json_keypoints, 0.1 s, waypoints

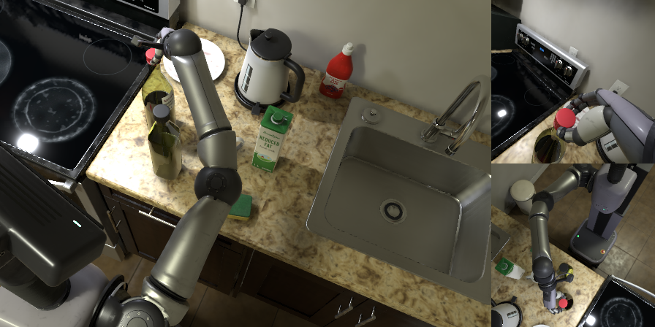R 629 106 1230, -12 44 -89, 97 25 -1, 29, tips 12 18 104, 20 60 105, 5 58 106, -8 34 55. Camera -13 -303 2091, 47 10 -88, 38 -92 9
{"arm": {"points": [643.5, 52.3, 1336.4, 605.0, 99.4, 1230.1, 652.2, 111.8, 1229.7], "thumb": [12.0, 17.5, 104.4], "index": [19.7, 59.5, 105.4], "middle": [5.4, 58.4, 105.5], "ring": [-8.3, 33.7, 54.7]}}

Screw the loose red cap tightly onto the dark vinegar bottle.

{"arm": {"points": [608.5, 53.4, 1332.1, 609.9, 111.9, 1225.9, 642.0, 101.3, 1225.9], "thumb": [13.9, 30.5, 101.6], "index": [18.9, 53.4, 104.3], "middle": [5.5, 52.2, 103.3], "ring": [-8.3, 33.7, 50.7]}}
